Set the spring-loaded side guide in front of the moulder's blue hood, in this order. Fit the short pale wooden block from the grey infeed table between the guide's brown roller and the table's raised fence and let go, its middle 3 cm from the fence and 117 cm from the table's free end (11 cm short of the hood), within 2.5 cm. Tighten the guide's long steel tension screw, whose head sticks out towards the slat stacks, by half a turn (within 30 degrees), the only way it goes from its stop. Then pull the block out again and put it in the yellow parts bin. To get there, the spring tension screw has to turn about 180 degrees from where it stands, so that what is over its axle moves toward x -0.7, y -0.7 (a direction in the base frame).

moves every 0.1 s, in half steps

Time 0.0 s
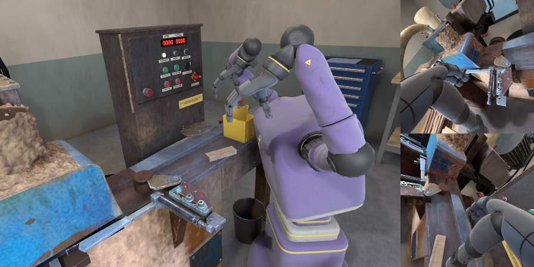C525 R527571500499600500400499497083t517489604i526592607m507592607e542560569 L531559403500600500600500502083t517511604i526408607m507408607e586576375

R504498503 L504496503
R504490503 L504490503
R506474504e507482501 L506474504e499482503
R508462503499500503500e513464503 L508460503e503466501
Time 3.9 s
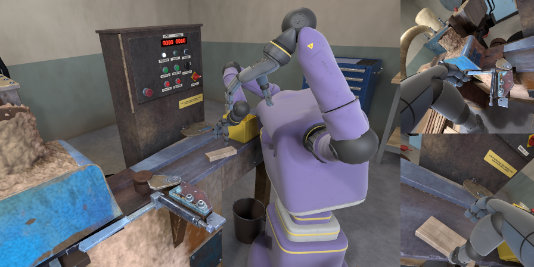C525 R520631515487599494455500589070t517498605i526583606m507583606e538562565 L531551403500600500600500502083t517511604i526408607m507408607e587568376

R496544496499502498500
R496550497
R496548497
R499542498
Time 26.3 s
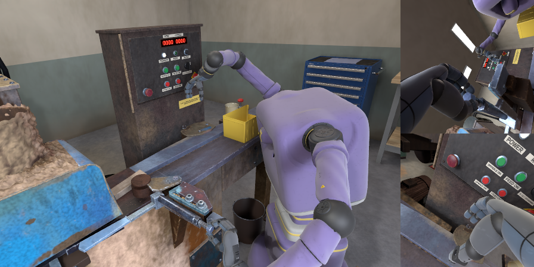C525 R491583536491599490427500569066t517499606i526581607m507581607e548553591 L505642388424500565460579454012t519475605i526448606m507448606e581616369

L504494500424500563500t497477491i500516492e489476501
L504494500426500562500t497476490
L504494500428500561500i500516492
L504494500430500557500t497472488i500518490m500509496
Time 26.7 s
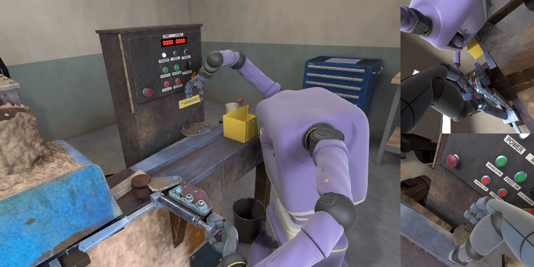C525 R492583536491599490427500569066t517499606i526581607m507581607e548553591 L505642388424500565436517425012t519475605i526448606m507448606e582610368

L504494500435500553500t498469485i500521488m500511495
L504494500440500550500t498468485
L504494500445500546500i500522488
L504494500453500539500
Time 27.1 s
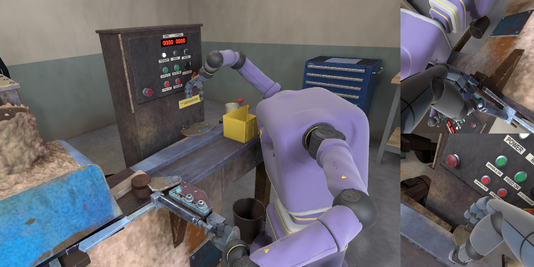C525 R492583536491599490427500569066t517499606i526581607m507581607e548553591 L505642388425500566440459431011t519474605i526448606m507448606e591606365

L504494500461500533500
L504494500473500522500
L504494500487498511500
L504494500497498504500
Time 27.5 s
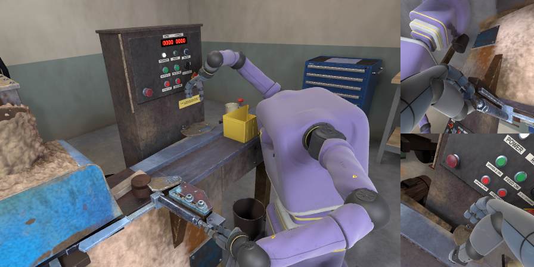C525 R492583536491599490427500569066t517499606i526581607m507581607e548553591 L505642388425500566449436443011t519474605i526448606m507447606e597605364

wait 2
Lt495475489i500518490m500509496
Lt493481492i500514493m500507497
Lt496490497i500507497m500504499
Lt501500500i500501500m500501500
Lt501502500i500498500m500498500
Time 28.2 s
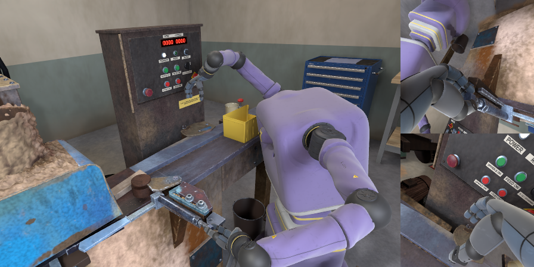C525 R492583536491599490427500569066t517499606i526581607m507581607e548553591 L505642388425500566450435443014t520475605i526446607m507446607e597605364

Lt500503500i500497500m500497500
Lt499506500i500494499m500494499
Lt498506500i500493499m500493499
L502498504t498504500i500495500m500495500
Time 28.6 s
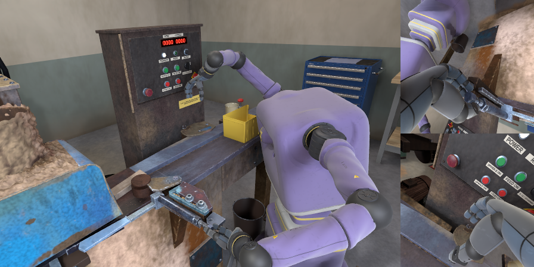C525 R492583536491599490427500569066t517499606i526581607m507581607e548553591 L505642388424500565450436442026t519481605i526439606m507439606e597605364

Lt498501500i500498500m500498500
L505498502t499508500i500493500m500493500
L512496496i500493500m500493500
L521496487t499511500i500489500m500489500
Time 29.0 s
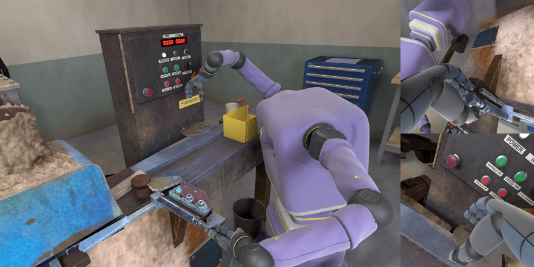C525 R492583536491599490427500569066t517499606i526581607m507581607e548553591 L506642387424500565450436442040t517487605i526432606m507432606e598606364

L528496479
L528498479t500507500i500494500m500494500
L522498487
L514496493i500498500m500498500
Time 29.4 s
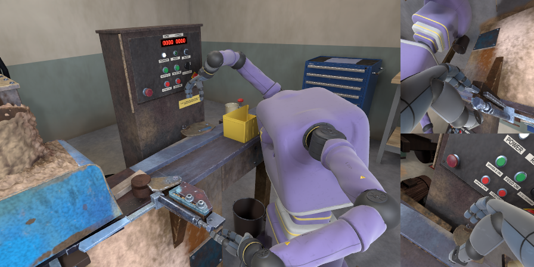C525 R492583536491599490427500569066t517499606i526581607m507581607e548553591 L511642383424500565450436442055t517495605i526425606m507425606e602606364

hold
L503496501
hold
hold
L504486500504494503500
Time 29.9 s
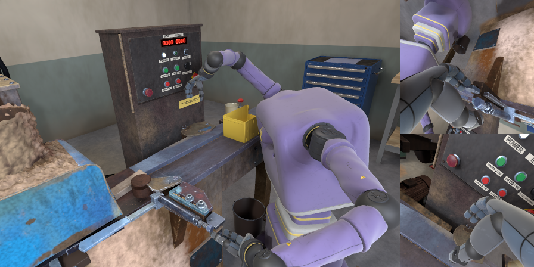C525 R492583536491599490427500569066t517499606i526581607m507581607e548553591 L511642382424499565450436441056t517496605i526424606m507424606e602606364

L506472499508486503500i500499500m500499500
L507452501516474505500
L503436505522466509500t500501500e555508504
L496426515528464506500e552512505
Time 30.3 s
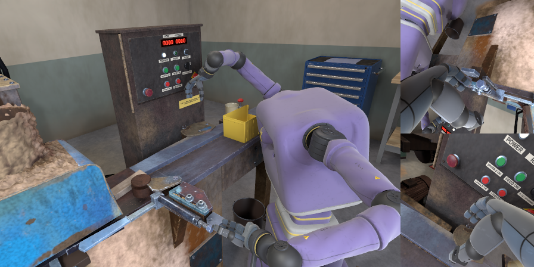C525 R492583536491599490427500569066t517499606i526581607m507581607e548553591 L512631382412489547467443424057t517496605i526423606m507423606e612607364

L486420530535464503500t500502500i500499500m500499500e541510506
L474418547540468500500e522506504
L467422564543474496500i500498500m500498500e504504503
L458428581545480491500
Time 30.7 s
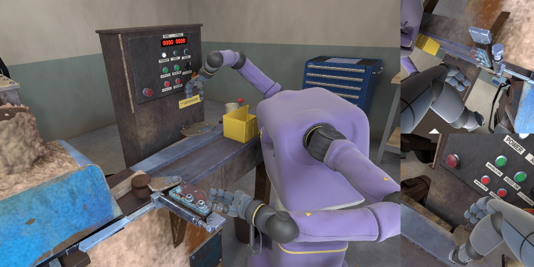C525 R492583536491599490427500569066t517499606i526581607m507581607e548553591 L505614393404481521485471406060t517497605i526422606m507422606e618608364

L451436594545486487500t500502500i500498500m500498500
L446448603541490479500
L445460608536492473500
L443476614531494469500i500499500m500499500
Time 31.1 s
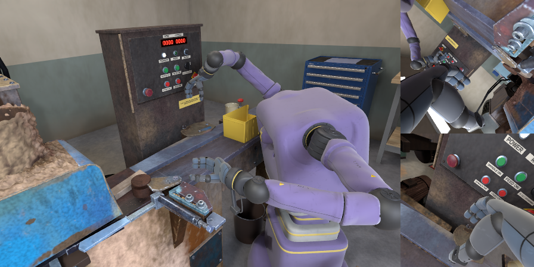C525 R492583536491599490427500569066t517499606i526581607m507581607e548553591 L493605416401496510490502400063t517499605i526421606m507421606e606605363

L441490614528494466500t500501500i500499500m500499500
L439502611524490463500
L436512608519486462500t500501500i500499500m500499500
L433524603513482460500e377430550
